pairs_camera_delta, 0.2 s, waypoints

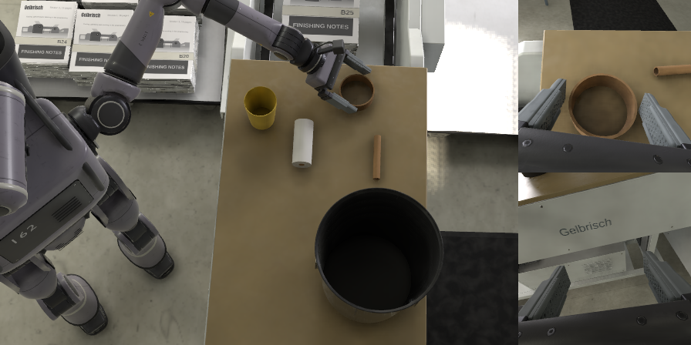R -601 423 1645, 89 24 38, -12 94 -31, 94. L 226 -193 1879, 79 45 42, -35 89 -29, 94. Camera 2827, -4 -32 -94

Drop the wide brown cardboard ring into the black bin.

R: position x=+0 y=+0 z=+0 | L: position x=+2 y=+4 z=+8 rotation rx=+0.1 ry=+0.1 rz=-0.1
